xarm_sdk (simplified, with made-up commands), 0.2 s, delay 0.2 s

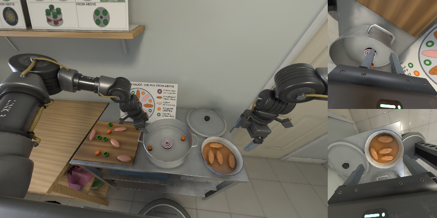R 439 -319 226, 0 0 -100, -100 2 0, 110. L 500 153 137, 6 -23 -97, 97 25 0, 42. Base. Camera 132 9 665, 71 7 -70, 10 -99 0
right.set_servo_cartesian([439.2, -319.5, 226.1, -180.0, 0.0, -90.9])
right.set_gripper_position(850)
left.set_servo_cartesian([499.9, 153.1, 136.6, -179.9, 14.0, 104.8])
left.set_gripper_position(327)
base.move(0.0, 0.0, 0.0)

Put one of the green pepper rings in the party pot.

right.set_servo_cartesian([439.1, -319.9, 225.9, -180.0, 0.0, -90.9])
left.set_servo_cartesian([487.4, 246.5, 134.5, -179.5, 13.6, 100.6])
